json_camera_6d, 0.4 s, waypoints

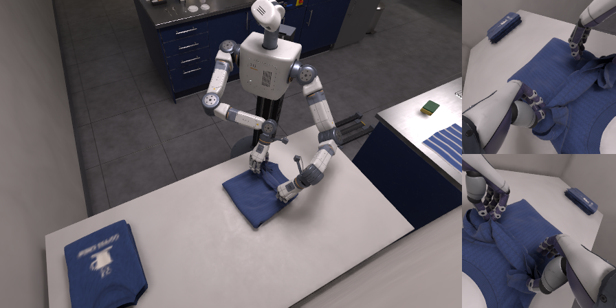R 165 66 1315, 16 64 75, -63 65 -42, 62, tips 15 8 124, 21 85 125, 4 85 125, -13 86 122, -28 88 109. L 260 193 1233, 9 43 90, 94 -34 7, 0, tips 16 -41 123, 22 -56 126, 4 -55 125, -12 -50 122, -27 -52 110. Base. Camera 1183, 0 -59 -81
{"right": {"position": [0.165, 0.066, 1.315], "rotation": [0.758, 0.409, -0.508, -0.632, 0.653, -0.417], "gripper": 0.062, "thumb": [0.015, 0.008, 0.124], "index": [0.021, 0.085, 0.125], "middle": [0.004, 0.085, 0.125], "ring": [-0.013, 0.086, 0.122], "little": [-0.028, 0.088, 0.109]}, "left": {"position": [0.260, 0.193, 1.233], "rotation": [-0.329, -0.839, 0.433, 0.940, -0.335, 0.065], "gripper": 0.000, "thumb": [0.016, -0.041, 0.123], "index": [0.022, -0.056, 0.126], "middle": [0.004, -0.055, 0.125], "ring": [-0.012, -0.050, 0.122], "little": [-0.027, -0.052, 0.110]}, "base": [0.000, 0.000, 0.000]}

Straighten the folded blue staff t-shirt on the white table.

{"right": {"position": [0.170, 0.079, 1.331], "rotation": [0.749, 0.419, -0.513, -0.647, 0.627, -0.433], "gripper": 0.069, "thumb": [0.015, 0.005, 0.124], "index": [0.021, 0.088, 0.125], "middle": [0.004, 0.089, 0.125], "ring": [-0.013, 0.090, 0.122], "little": [-0.028, 0.091, 0.108]}, "left": {"position": [0.260, 0.193, 1.233], "rotation": [-0.329, -0.839, 0.434, 0.940, -0.335, 0.066], "gripper": 0.000, "thumb": [0.017, -0.052, 0.119], "index": [0.020, -0.048, 0.123], "middle": [0.004, -0.052, 0.123], "ring": [-0.012, -0.050, 0.122], "little": [-0.027, -0.051, 0.110]}, "base": [0.000, 0.000, 0.000]}
